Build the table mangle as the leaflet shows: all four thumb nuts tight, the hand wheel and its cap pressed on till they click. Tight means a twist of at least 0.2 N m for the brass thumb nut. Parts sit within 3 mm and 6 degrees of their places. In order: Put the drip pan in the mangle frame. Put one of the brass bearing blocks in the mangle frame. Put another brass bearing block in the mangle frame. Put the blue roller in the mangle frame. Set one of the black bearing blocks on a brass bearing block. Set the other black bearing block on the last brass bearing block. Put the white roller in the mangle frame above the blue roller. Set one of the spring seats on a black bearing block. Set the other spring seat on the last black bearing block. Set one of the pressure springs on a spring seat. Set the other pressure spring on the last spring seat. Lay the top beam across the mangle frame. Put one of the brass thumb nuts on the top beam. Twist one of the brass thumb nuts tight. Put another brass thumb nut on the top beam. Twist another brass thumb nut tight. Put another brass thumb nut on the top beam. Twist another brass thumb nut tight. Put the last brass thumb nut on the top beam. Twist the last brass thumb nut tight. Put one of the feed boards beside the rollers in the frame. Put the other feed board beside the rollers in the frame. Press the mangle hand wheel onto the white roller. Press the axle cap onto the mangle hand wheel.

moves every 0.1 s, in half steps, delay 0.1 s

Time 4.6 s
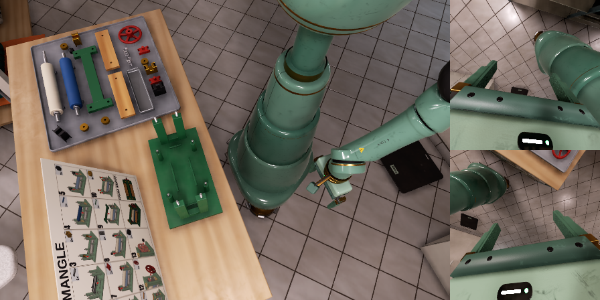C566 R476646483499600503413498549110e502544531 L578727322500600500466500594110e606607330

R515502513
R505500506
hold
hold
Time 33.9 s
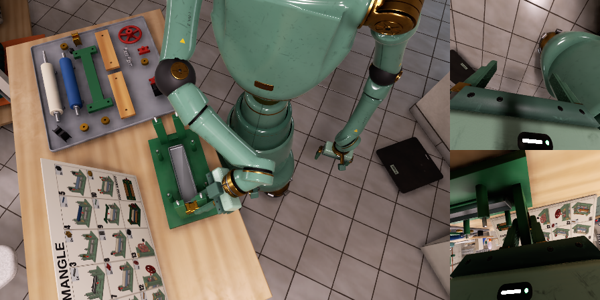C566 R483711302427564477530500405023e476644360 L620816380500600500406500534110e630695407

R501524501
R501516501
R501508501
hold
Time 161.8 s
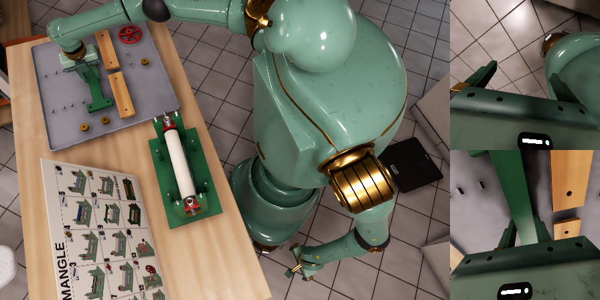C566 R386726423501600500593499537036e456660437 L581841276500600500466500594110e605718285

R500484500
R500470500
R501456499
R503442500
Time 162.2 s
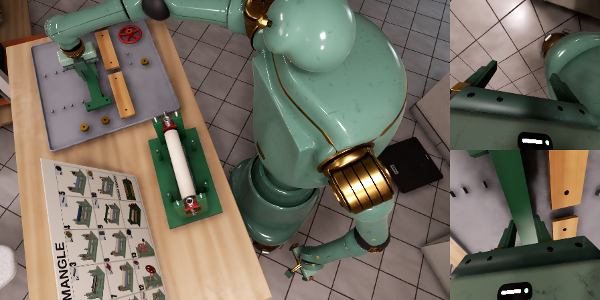C566 R386722423500600500593499537036e456659438 L581841276500600500466500594110e605718285

R500434500
R500444500
R501470499
hold
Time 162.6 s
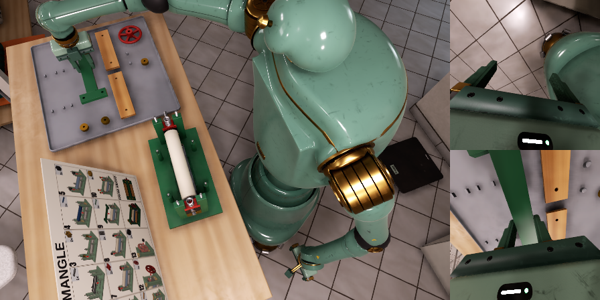C566 R386711423500600500593500537036e456654440 L581841276500600500466500594110e605718285

hold
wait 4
R503494500
hold
hold
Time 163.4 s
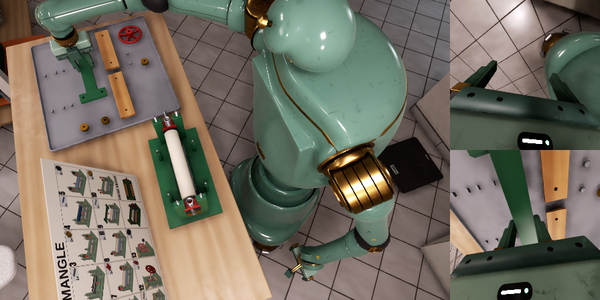C566 R386711423501600500593499537036e456654440 L581841276500600500466500594110e605718285

hold
R509480492
R519460482500494500500e507476519
R536444463500474500500
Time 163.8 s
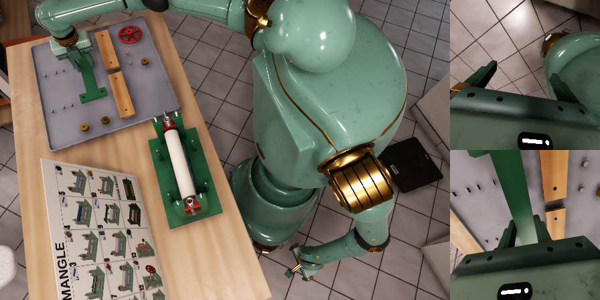C566 R387710422501600500593499537036e457653441 L581841276500600500466500594110e605718285

R557440444500452500500
R571444427499434499500
R579448420499422499500
R583452416499414499500
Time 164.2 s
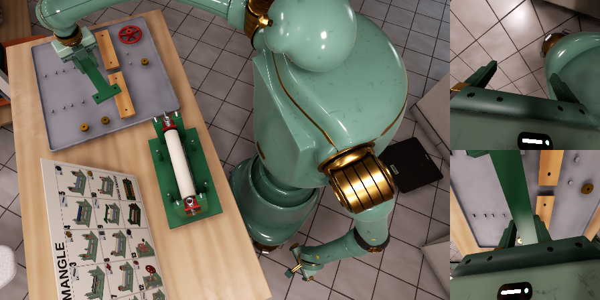C566 R397699412499600501578500563036e460648447 L581841276500600500466500594110e605718285

R586456413499410499500
R585460412499408496500
R586462410500406497500
R586464410499404499500
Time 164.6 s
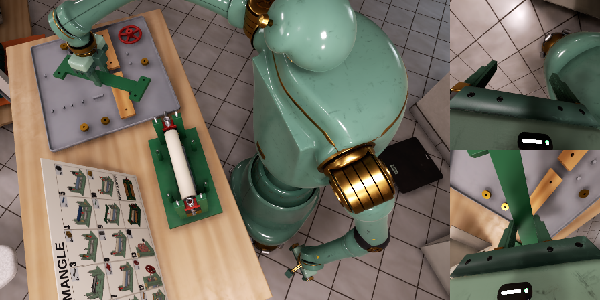C566 R413691394500600500525500597036e460646448 L581841276500600500466500594110e605718285

R587466412499402499500
R587470412499400499500
R587472412499402499500
R589474411499402499500
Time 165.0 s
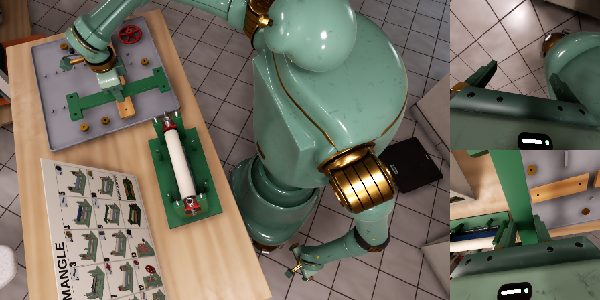C566 R430685375500600500456500590036e457644441 L581841276500600500466500594110e605718285

R587474409500404500500
R587478409500406500500e481504413
R589480411499412501500
R587486412499416499500
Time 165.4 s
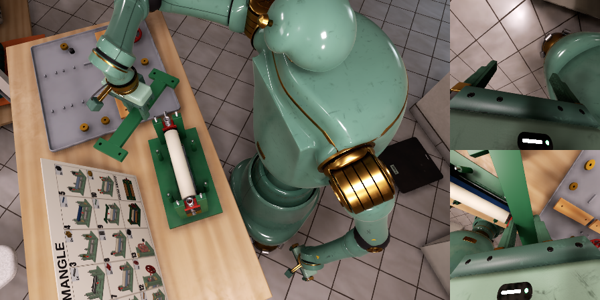C566 R448680356500600500408500540036e453643426 L581841276500600500466500594110e605718285

R584488415499422499500
R576496423499432499500
R564502437499448501500
R545512457499470501500
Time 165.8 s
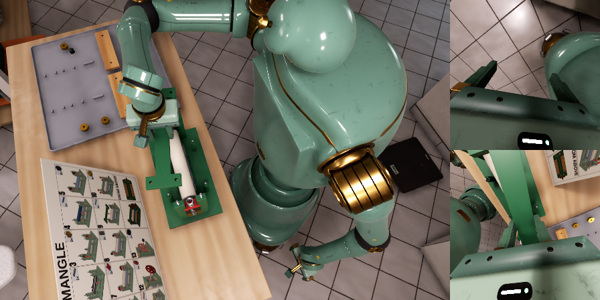C566 R465678338500600500401500484036e452644406 L581841276500600500466500594110e605718285

R528516474
R513512488
hold
hold
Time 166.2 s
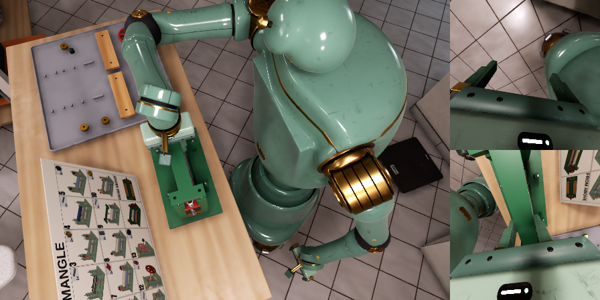C566 R471681331500600499404500470036e453647398 L581841276500600500466500594110e605718285

hold
hold
hold
R499498501
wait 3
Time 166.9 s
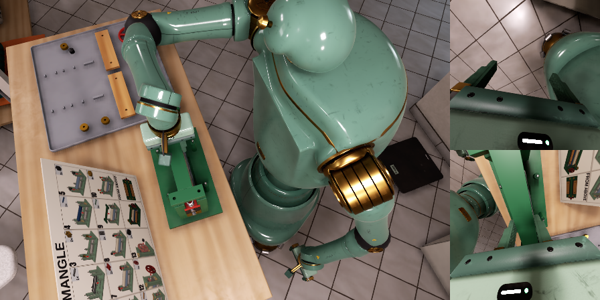C566 R471682331500600499404500471036e453647399 L581841276500600500466500594110e605718285

R501506501
R501514501500498500500
R501516501
R501512501
R503508500
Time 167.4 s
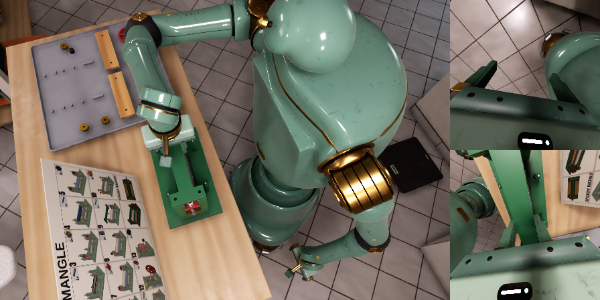C566 R471684331500600499405500470036e452649399 L581841276500600500466500594110e605718285

R501504501
R500506500
R500510500
R500518500
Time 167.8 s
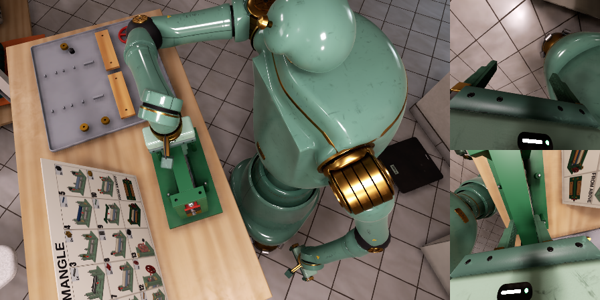C566 R471687332500600499405500470036e452651399 L581841276500600500466500594110e605718285

R501522501
R501520501
R501514501
hold
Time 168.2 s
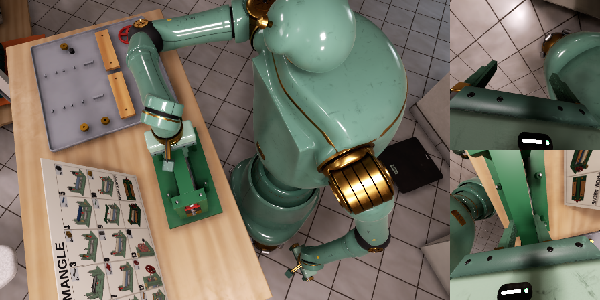C566 R471691332500600499405500470036e453655399 L581841276500600500466500594110e605718285

hold
R500502500500500500515
R500502500500500500510
hold
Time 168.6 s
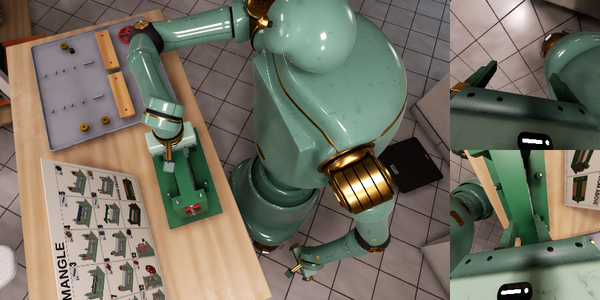C566 R471692332499600499405499470037e453655399 L581841276500600500466500594110e605718285

hold
R501498501
R501488501
R500476500
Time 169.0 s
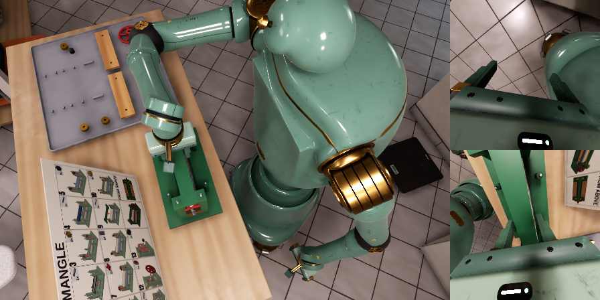C566 R471692332500600499405499470046e453656399 L581841276500600500466500594110e605718285

R500462500
R497452503500498500500
R474448519500488500500
R444454539501474499491
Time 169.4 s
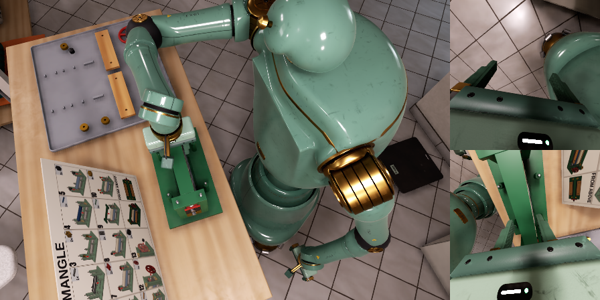C566 R471685332499600499405499470046e452649399 L581841276500600500466500594110e605718285

R418474556501456499500e494488563
R406492564500442500500e495498573
R403506567500434500500e498508574
R406514567500434500500e501512568
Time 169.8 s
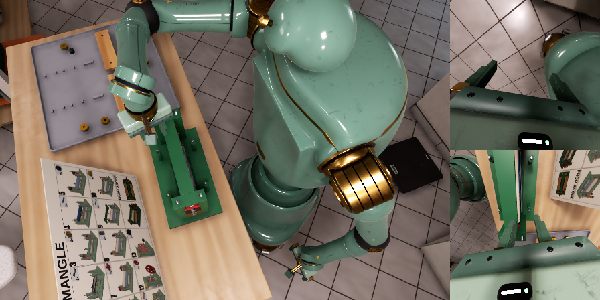C566 R456679342500600499417500444037e451646411 L581841276500600500466500594110e605718285

R408518562501434501500e503518555
R409522561501432501500e504524545
R413528560501432501500e505534537
R413530560499432501500e506536533
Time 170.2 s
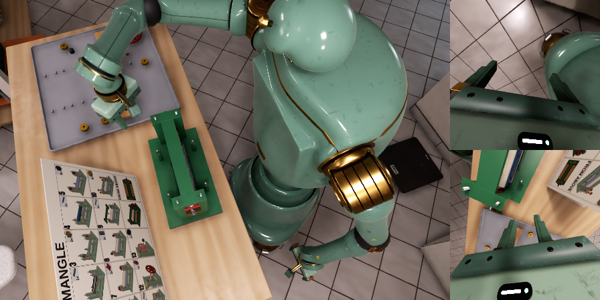C566 R439682354501600500447500415037e452650423 L581841276500600500466500594110e605718285

R412538558499434501500e506542521
R411544560500434503500e508542517
R416558557501436501500
R421566553501440501500
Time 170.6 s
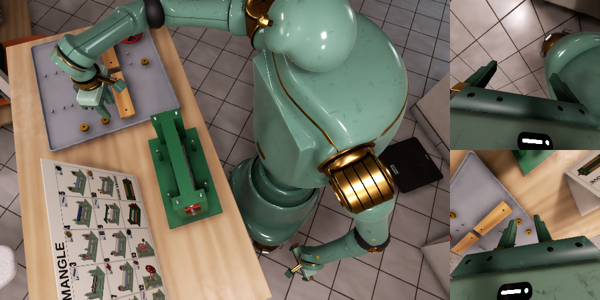C566 R419690369501600500499500400037e454658428 L581841276500600500466500594110e605718285

R435572542500450503500
R454572530500464503500
R475562518500482503500
R490546507
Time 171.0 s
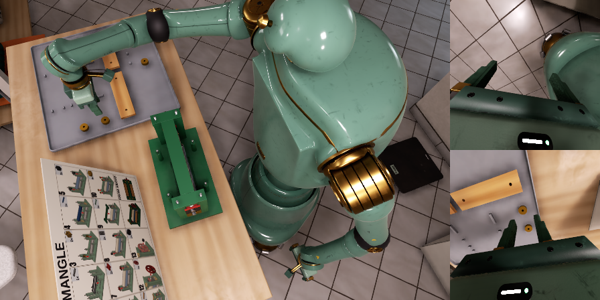C566 R406703378501600500532500405037e455670426 L581841276500600500466500594110e605718285

R497526500
hold
hold
hold
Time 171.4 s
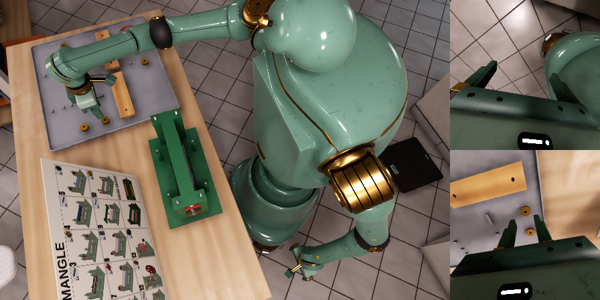C566 R404711380500600500537500407037e457675425 L581841276500600500466500594110e605718285

hold
R501512499500498500500
R503526500
R503542500
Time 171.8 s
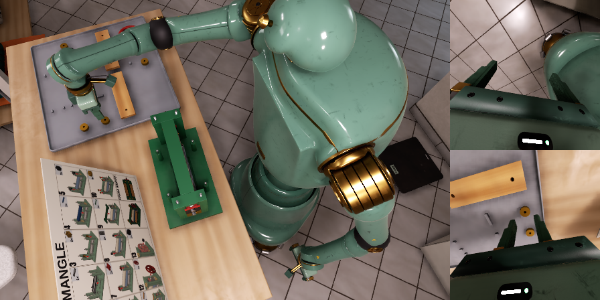C566 R404713380500600500537500407037e457675425 L581841276500600500466500594110e605718285

R500550500499500501500
R500550500
R501540501
R500528500
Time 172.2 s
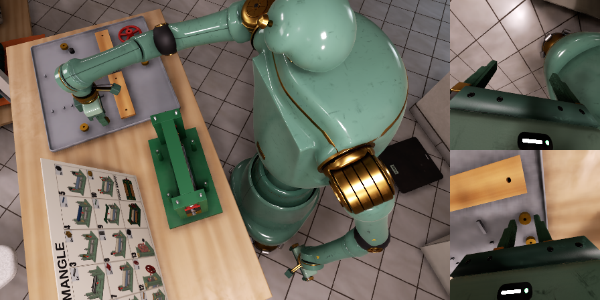C566 R404723380500600500537500407037e459681425 L581841276500600500466500594110e605718285

R500520500
R501510499
hold
hold
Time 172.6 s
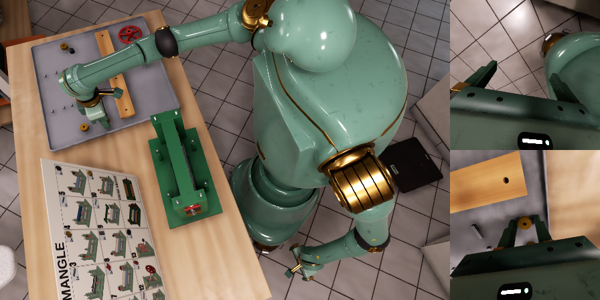C566 R404727380500600500537500407037e460683424 L581841276500600500466500594110e605718285

hold
R500500500500500500463
hold
hold
hold
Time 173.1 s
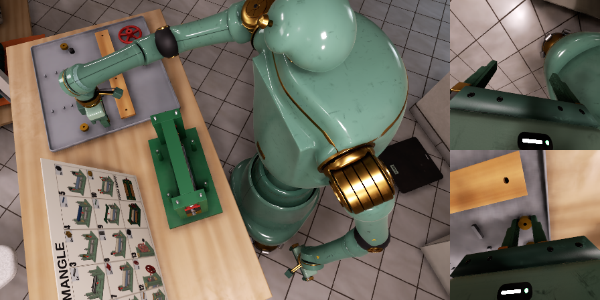C566 R404727380500600500537500407025e460683424 L581841276500600500466500594110e605718285

R500494500
R500484500
R501470501
R501456501
R500444500
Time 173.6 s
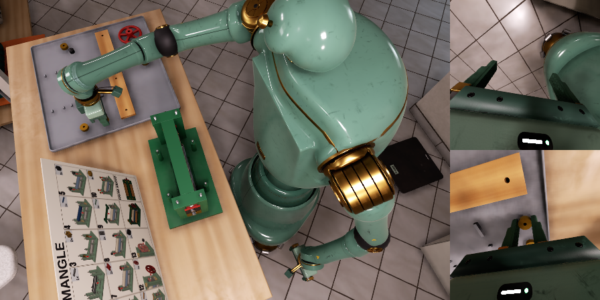C566 R404724380500600500537500407025e460682425 L581841276500600500466500594110e605718285

R500436500
R500446500
R500470500
hold
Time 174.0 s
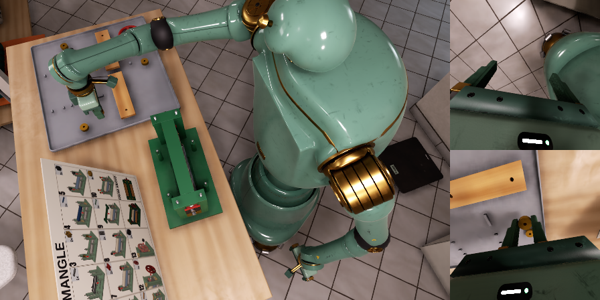C566 R404712380499600500537500407025e457675426 L581841276500600500466500594110e605718285

hold
hold
R513484488500496500500
R528468471500488500500
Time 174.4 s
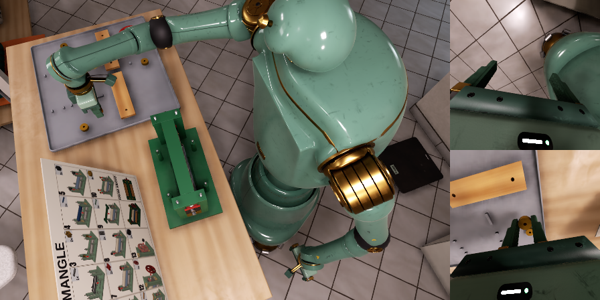C566 R404711380500600500537500407025e457675426 L581841276500600500466500594110e605718285

R548456449500472500500
R566454430500456500500e488470484
R577452416500442500500e487464474
R582452409501432499500e485458464
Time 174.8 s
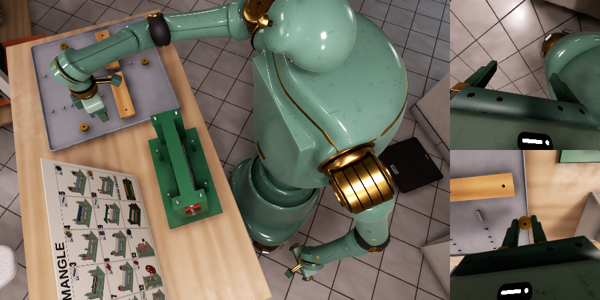C566 R413704370499600500554501416025e455671424 L581841276500600500466500594110e605718285

R583454408500428497500e487460452
R583458410499428499500e490460449
R582460412499428499500e493460443
R580462413500426500500e496460435
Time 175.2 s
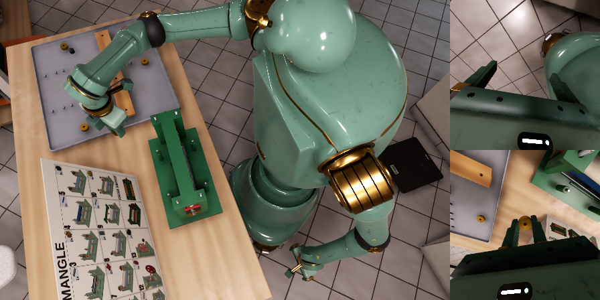C566 R429694351499600500587501452025e453662416 L581841276500600500466500594110e605718285

R579464414500426500500e502468426
R579466414500428500500e508466424
R580466413499428499500e514470418
R582468409499428499500
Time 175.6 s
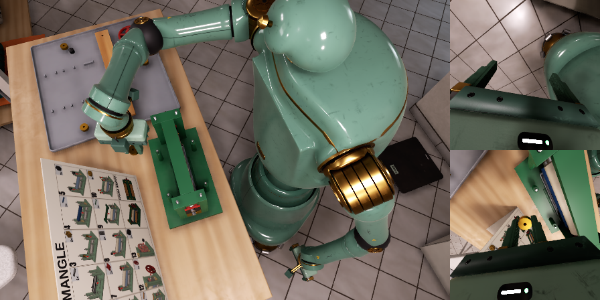C566 R445687332499600500600501503025e452655401 L581841276500600500466500594110e605718285

R585468406499430501500
R585470406499434501500
R579476414499442501500
R569486427500452500500
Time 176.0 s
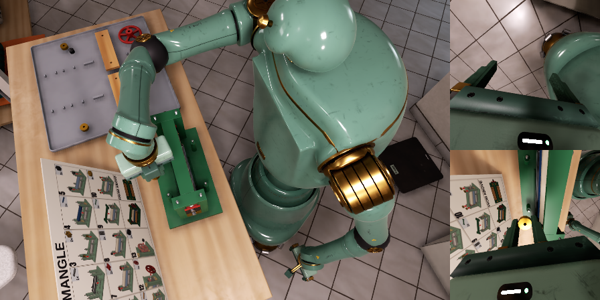C566 R462681313499600499586501551025e458650381 L581841276500600500466500594110e605718285

R550496445500470500500
R532504464499486501500
R515506483
hold
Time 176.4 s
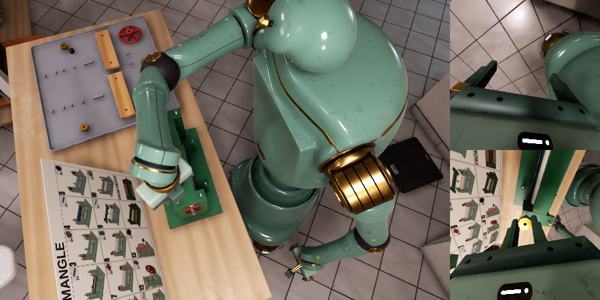C566 R473679300499600500571501570025e466650368 L581841276500600500466500594110e605718285

R500498500499500499500
hold
hold
R501510501501502499500
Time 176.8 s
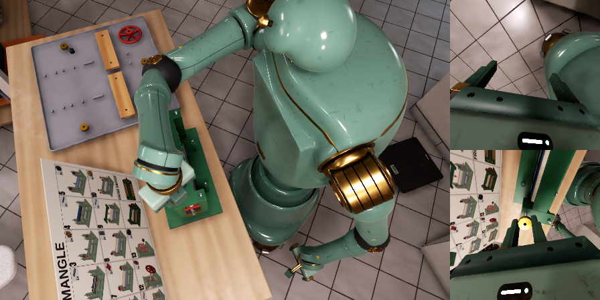C566 R473680299499600499571502571025e466651367 L581841276500600500466500594110e605718285

R503520503
R503522503503500500500
R501516501
R500510500
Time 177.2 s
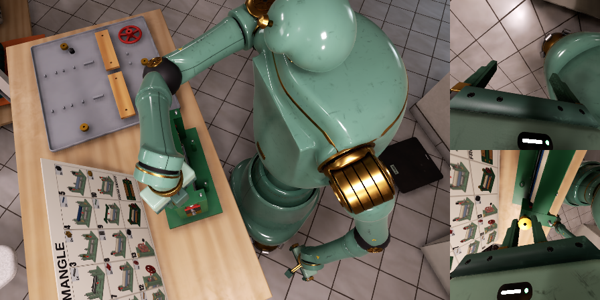C566 R474683300500600500571500570025e466653367 L581841276500600500466500594110e605718285

R500506500
R501506501
R501508501
R500510500
